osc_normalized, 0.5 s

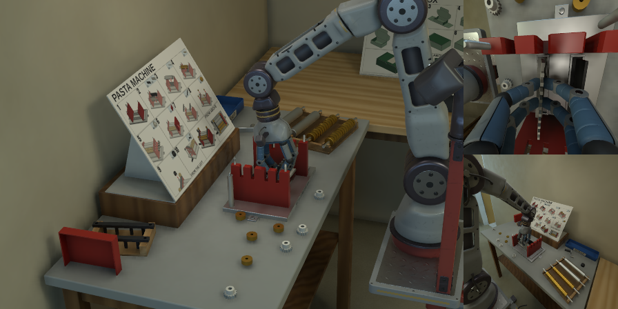R 686 58 67, -18 3 -98, 98 0 -18, 0, tips 19 -6 146, 18 9 146, -18 6 146, -18 -9 146. Base. Camera 191 1615 976, 33 -82 -46, -94 -35 -5

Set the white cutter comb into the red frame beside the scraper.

[0.001, 0.000, -0.039, 0.014, -0.002, 0.056, 1.00, 0.000, 0.000, 0.000, 0.000, 0.000, 0.000, 0.000, 0.000, 0.000, 0.000, 0.000, 0.000, 0.000, 0.000, 0.000]
